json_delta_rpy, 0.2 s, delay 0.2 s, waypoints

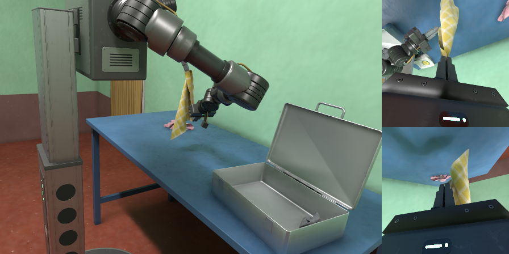R 489 44 183, 16 77 -62, -98 21 0, 2. L 466 116 411, 35 -23 -91, 67 74 7, 2. Base. Camera -268 -1038 541, 54 79 -29, 84 -54 8

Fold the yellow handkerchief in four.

{"right": {"position": {"x": -0.3, "y": -3.4, "z": 1.6}, "rotation": {"roll": -0.1, "pitch": -0.1, "yaw": -0.1}, "grip": 0.00}, "left": {"position": {"x": -1.0, "y": -0.3, "z": -1.5}, "grip": 0.05}}
